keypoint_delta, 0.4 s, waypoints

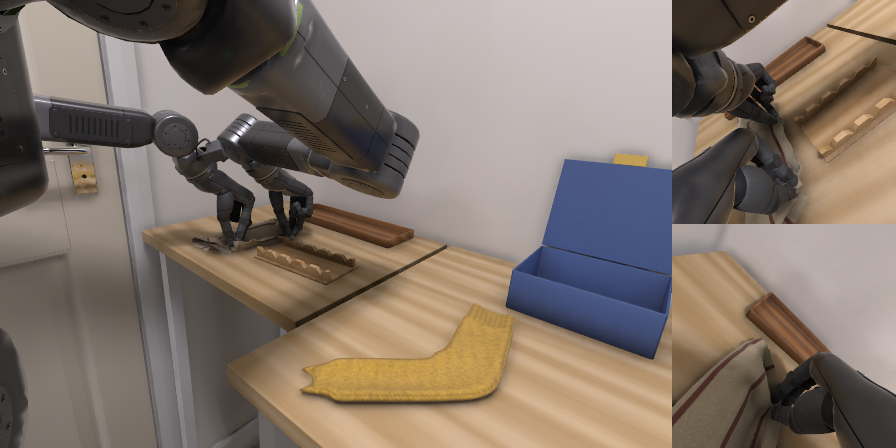R -90 257 766, 8 99 -6, 68 -1 74, 0, tips 15 39 126, 24 54 126, 7 50 127, -10 40 66, -21 39 60. L -186 251 680, 0 100 -10, -68 -7 -73, 0, tips 13 -37 125, 23 -45 124, 6 -48 126, -10 -43 56, -22 -42 51. Base. Camera 273, 1 30 95, 100 -3 0

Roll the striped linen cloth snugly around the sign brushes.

R495488505499501498499501498t501516495i498491498m499492496r500500498l500500498 L500500500497500497503500504t503482494i498505498m500509495r500500500l500500500 B500500500
